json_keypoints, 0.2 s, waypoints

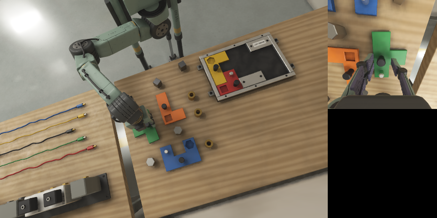R 652 -231 48, 0 0 -100, -2 -100 0, 46. Base. Camera 875 -111 769, -33 -3 -94, 38 91 -16
{"arm": {"points": [652.9, -231.5, 168.2, 653.1, -198.3, 48.4, 651.8, -263.8, 48.1]}, "base": [0.0, 0.0, 0.000]}

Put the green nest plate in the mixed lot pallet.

{"arm": {"points": [653.1, -229.9, 154.2, 653.6, -197.0, 34.3, 652.3, -262.5, 34.2]}}
